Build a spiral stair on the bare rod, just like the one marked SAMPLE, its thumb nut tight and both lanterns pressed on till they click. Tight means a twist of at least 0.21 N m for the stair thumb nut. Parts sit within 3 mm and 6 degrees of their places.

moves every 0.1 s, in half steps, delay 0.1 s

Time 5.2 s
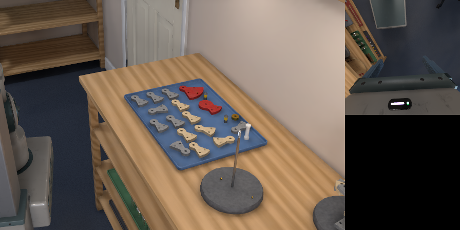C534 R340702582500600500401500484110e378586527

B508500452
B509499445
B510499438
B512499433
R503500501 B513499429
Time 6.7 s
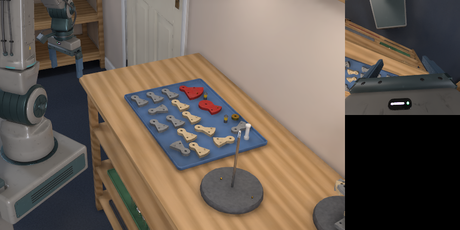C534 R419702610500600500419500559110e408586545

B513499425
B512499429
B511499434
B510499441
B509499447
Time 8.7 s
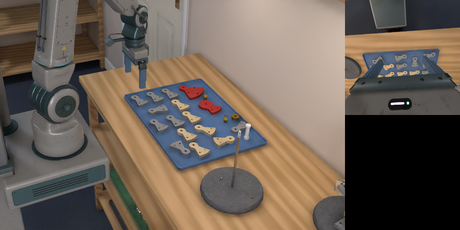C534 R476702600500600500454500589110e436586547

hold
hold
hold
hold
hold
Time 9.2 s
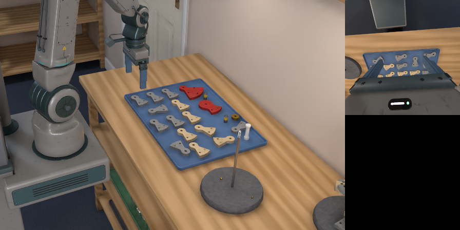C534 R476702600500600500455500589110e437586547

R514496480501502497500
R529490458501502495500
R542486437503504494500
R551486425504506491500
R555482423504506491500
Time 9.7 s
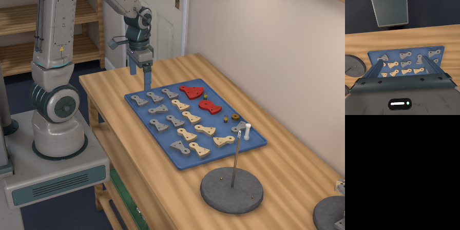C534 R482700592503600502456500590110e434585543

R555480423504506491500
R557482423503506489500
R559486422503506489500
R559486422501506490500
R556486422501506490500
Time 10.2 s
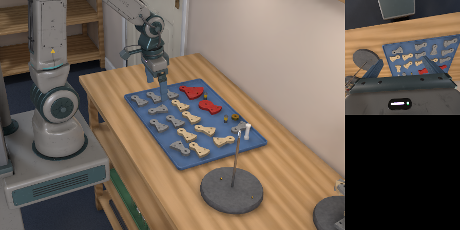C534 R497696572512599505461500592110e429584535

R554484421503506489500
R553482419504506491500
R553482419504506491500
R555484423503506489500
R555484423503506489500
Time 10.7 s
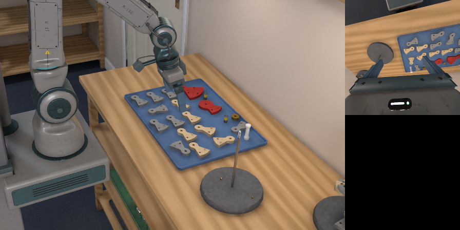C534 R511691550521597508466500594110e428584532

R554482421503506489500
R554482418504506491500
R552482422502506492500
R544486436500504493500
R532490456500502493500
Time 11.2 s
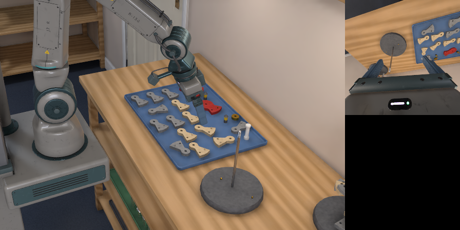C534 R526687529530595510471499596110e434585532

R517496477
R507498492
R502500499500502500500
R500500500
hold
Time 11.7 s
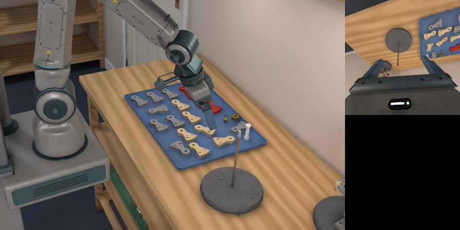C534 R530686523533594510472500596110e437585532

R501500497
R519498485503500494500
R541494467505498485500
R563492450507498480500
R580490438507498475500
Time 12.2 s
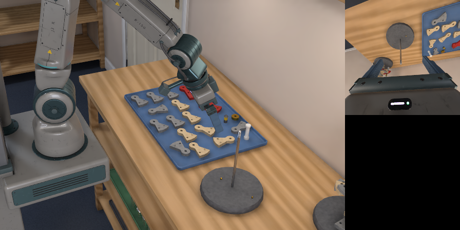C534 R536685518539591512472499596110e440585532

R587490434507498473500
R587492434507498473500
R587496434507498473500
R590500439509498472500
R593510445509498472500
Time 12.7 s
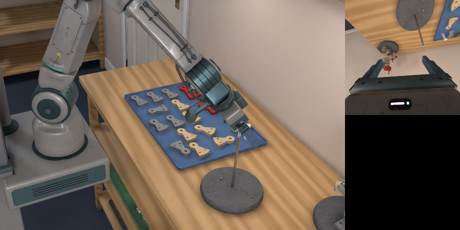C534 R559683501559579519470499595110e457590527

R594518451509496472500
R594526460508496474500
R593536470508496474500
R590546481508496474500
R588552484509496476500
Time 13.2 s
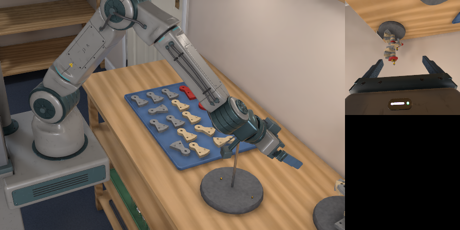C534 R584690489574561527466499594110e477603514

R587552487509496476500
R585550488508496477500
R568540491506496483500
R550530494505498485500
R525514499
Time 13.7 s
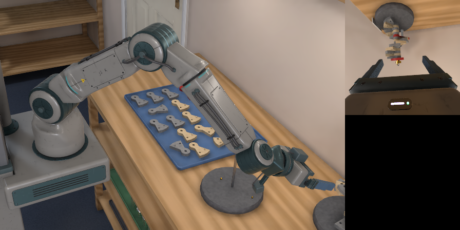C534 R605703486583545534462499593110e494622502

hold
hold
hold
R501500502
hold
R501500502
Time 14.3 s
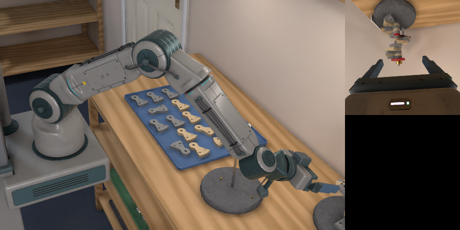C534 R607704485584542534463499593110e496626501

R501500502
hold
hold
R479486503497500506500
R456472507495502515500
R432456514492502523500
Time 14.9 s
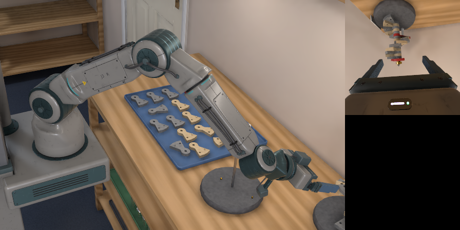C534 R606703486583544534463499593110e495624502

R418452517490502527500
R412448520489504529500
R409448522489504529500
R409452527489502529500
R411460530487500530497
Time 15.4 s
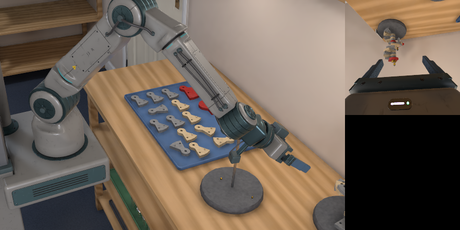C534 R585690491572564527466499594110e479604514

R412468539486496529500
R411474549486492529497
R415482560486488529500
R421488571485486527495
R422496577484482525500
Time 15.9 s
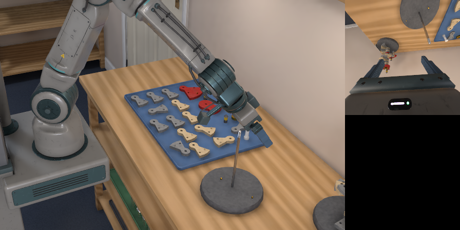C534 R561682502552583520462502592104e461592527

R421500580484480525496
R426504579485480522500
R430508579487478521495
R431510581487478521500
R432510583484478521495
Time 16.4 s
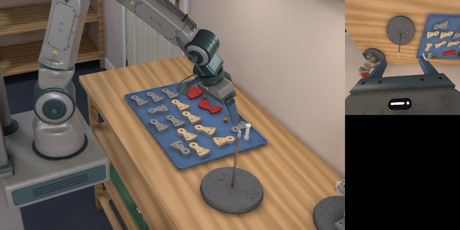C534 R541682523531594515446504584090e447587533

R435512583483476519500
R439516583483474519496
R446520579482474517500
R451526576482474517495
R459526577481474515500
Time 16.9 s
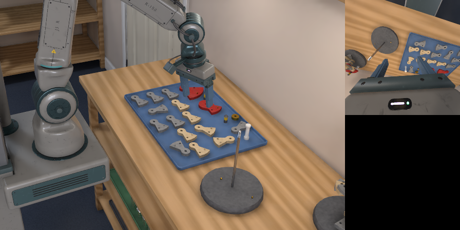C534 R525686545513599505428506569081e440585536

R465526575479474512496
R470526572480472509500
R473528569480472509496
R475530565479474507500
R478530563478474506496e524514553
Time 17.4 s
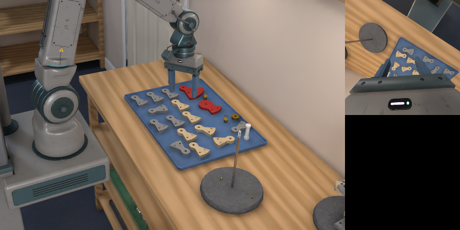C534 R515693564503599488412508547068e445587545

R481532559478472506500
R486534556478472506496
R491534553479472503500
R491534553479472503497
R492534555479472503500
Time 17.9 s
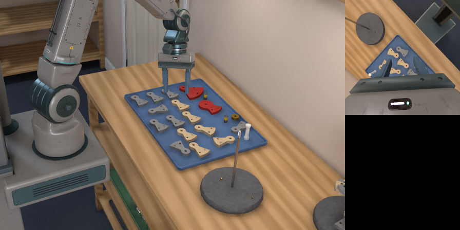C534 R511701580504595468403511521060e451592559

R494536554479472503496
R496534553478472501500
R496534553478472501496
R495534556478472501500
R495534556478472501497
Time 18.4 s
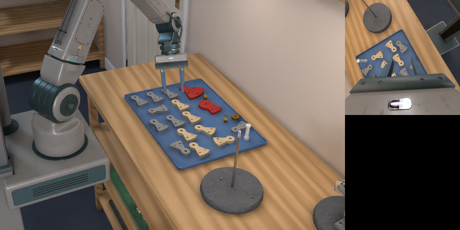C534 R510710595512586451401510493049e456601577

R495534556479472503500
R498536557479472503496
R498542557478472501500
R497552550479472500500
R498572536487480501500
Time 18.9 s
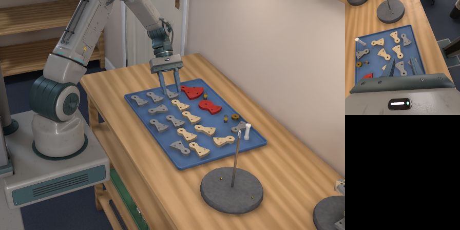C534 R509720610525575439406504466042e458615594

R499588519491488501500
R500580507
R499556503
R499528498
hold
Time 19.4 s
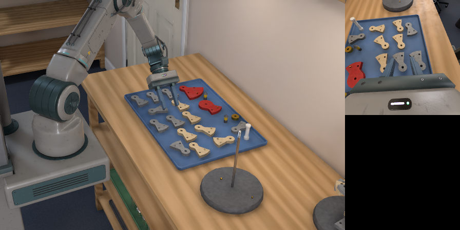C534 R508739616531570436410500456042e460630606

hold
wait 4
R499500498
hold
hold
hold
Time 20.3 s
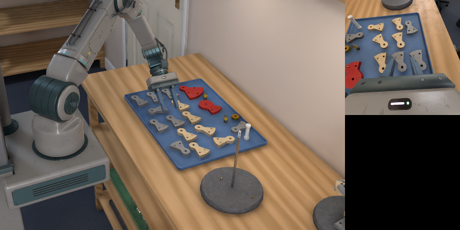C534 R508740616531571436410500456042e460631606

R501512502500500500503
R502526503500500500497
R503536505
R501538506
R500534504
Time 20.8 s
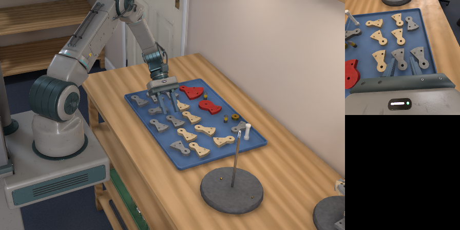C534 R509746617531570436410500456039e461634608

R499526503
R500518500
R501512497
R501506497
hold
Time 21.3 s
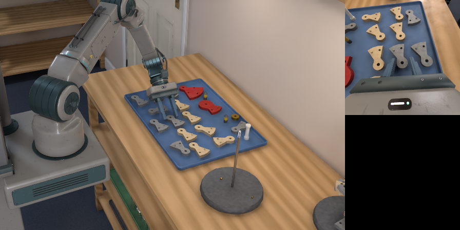C534 R509752617531570436410500456039e462639610

hold
R500500500500500500482
hold
hold
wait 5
R500482500
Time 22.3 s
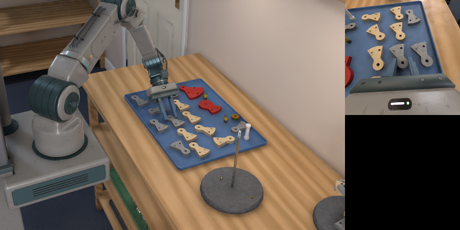C534 R509752617531570436410500456030e462639610

R499462498
R500444488500508500500
R503436477500518500500
R507438464500530500500
R508446454500536500500
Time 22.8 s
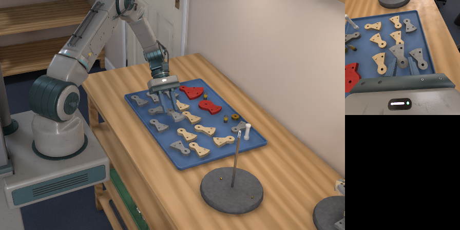C534 R509741614527571435408501462030e462632606

R508450449500538500500
R506450450498538501500
R507448452498538501500
R508448454500538500500
R506448455500536500500
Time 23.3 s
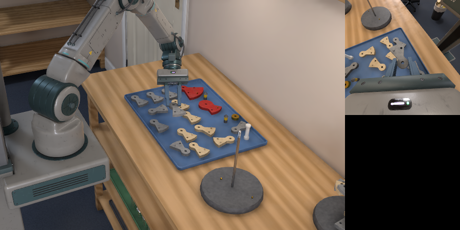C534 R511727601504571429400500495030e467623597

R505450456500536500500
R507450457500538500500
R508450454498538501500
R507448452498538501500
R508450454500538500500
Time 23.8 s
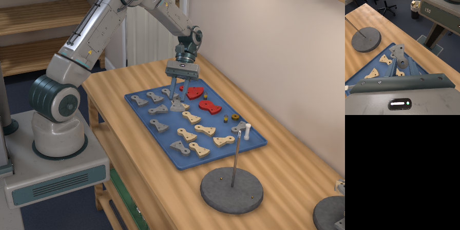C534 R512713589479571432404501530030e471616587

R509452456500538500500
R512456456500538500500
R513460458500536500500
R513462458500536500500
R514464460500538500500
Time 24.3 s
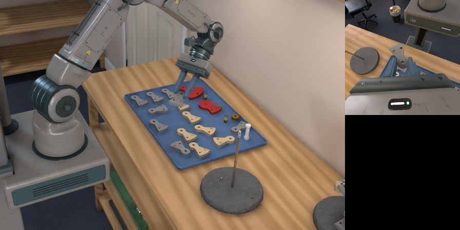C534 R515701577458571444421501561030e474611577

R517468461499538503500
R518472460499536503500
R518474460500536500500
R519476461500538500500e517502477
R519480461500538500500
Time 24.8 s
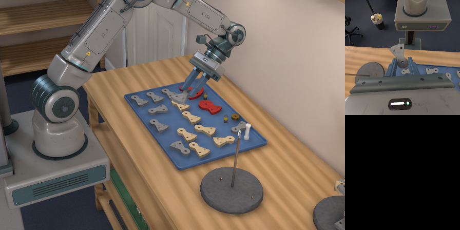C534 R519693567441571462446500584030e479610568

R521486465500536500500
R523488464500536500500
R524488461500538500500
R525492463500538500500
R526494464500536500500
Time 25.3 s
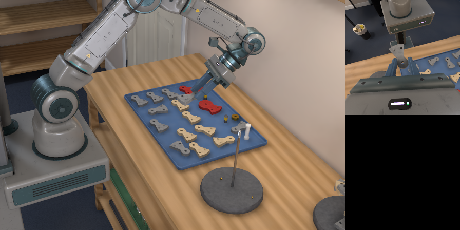C534 R525689557431571485478500598030e485612561

R528496465500536500500
R530498464500538500500
R530500464500538500500
R530500464500538500500
R528500465500538500500
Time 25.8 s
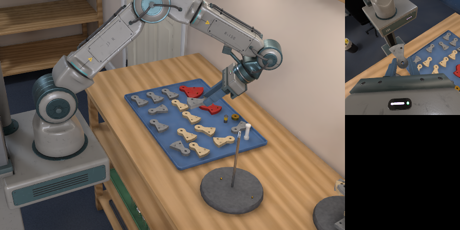C534 R532688547430571509513500599030e492616553

R530502464500536500500
R530502464500536500500
R533502465500538500500
R531502466500538500500
R533504465500538500500
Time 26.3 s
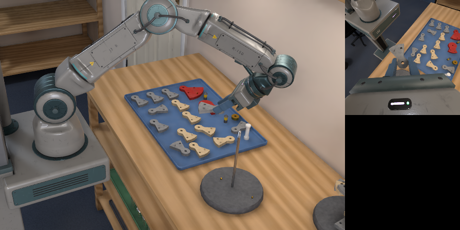C534 R540688538437571532546500589030e497620543

R533504465500538500500
R535506464500536500500
R532510468500532500500e507510457
R520516479500522500500
R505520493
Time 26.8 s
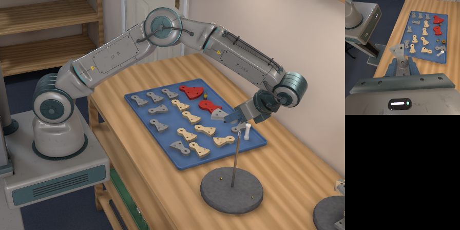C534 R549690529451571551573501569030e501624533

R499516503
R499506503
hold
hold
R505500497
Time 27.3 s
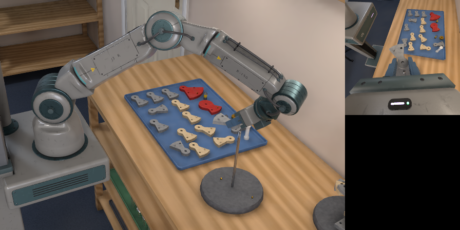C534 R550693528453571553575501566030e502624531

R509502492
R514504488
R515504487
R512504489
R509504492
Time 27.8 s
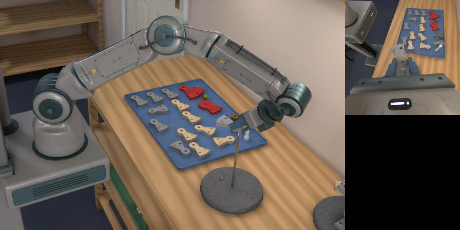C534 R553693526453571553575501566030e504628529

R507502496
R503502498
hold
hold
hold
R501502497
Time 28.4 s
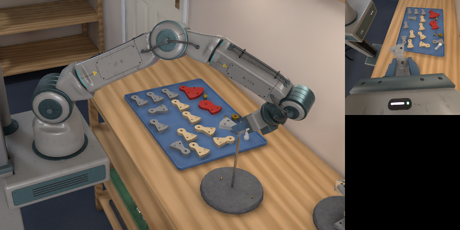C534 R554694525453571553575501566030e505630528

R501504497
R500506500
R500510500
R500512500
R500514500
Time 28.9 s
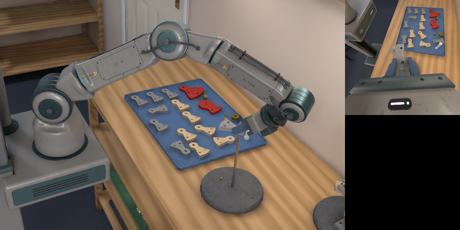C534 R554696524453571553575501566030e505630528

R500514500
R500510500
R500506500
hold
R500502500
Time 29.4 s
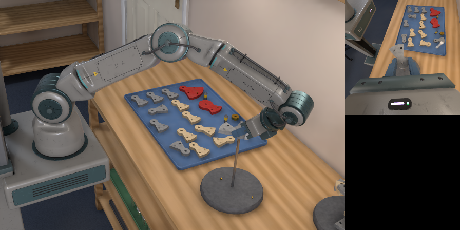C534 R554698524453571553575501566030e506631528

hold
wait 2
R497514499
R497530499
R500542500
R499548498
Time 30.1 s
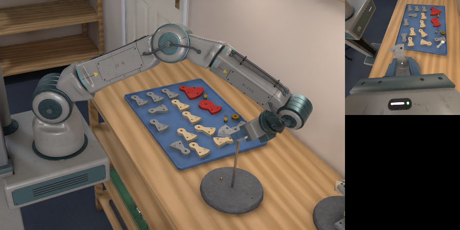C534 R554702524453571553575500566030e506632528

R498552501
R498554501
R499554498
R499554498
R499554498
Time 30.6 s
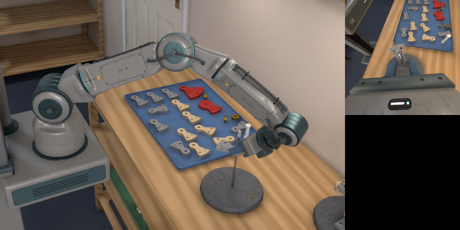C534 R554715525453570553575500566030e510638527

R499554498
R499554498
R499554498e514534504
R499554498
R499556498
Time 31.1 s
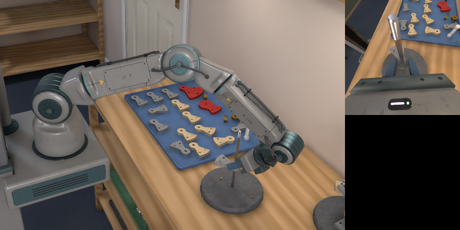C534 R554730524453570553575500566030e513646527

R499554498
R499550498
R498540501
R500530500
R500516500
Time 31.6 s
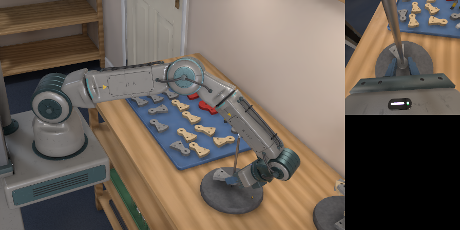C534 R554743524453570553575500566030e516655526

R500506500
hold
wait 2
R500502500
hold
R500506500
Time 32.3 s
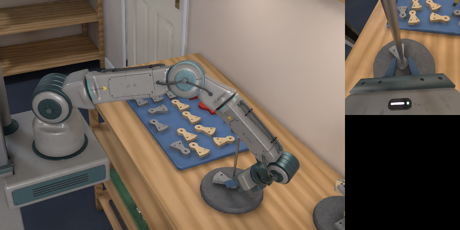C534 R554746524453571553575501566030e516657526

R500508500
R500508500
R500506500
hold
R500504500
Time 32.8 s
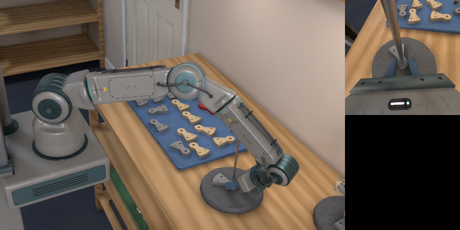C534 R554748524453570553575501566030e516658526

hold
R500506500
hold
hold
R500506500499500498514
R500506500499500498512
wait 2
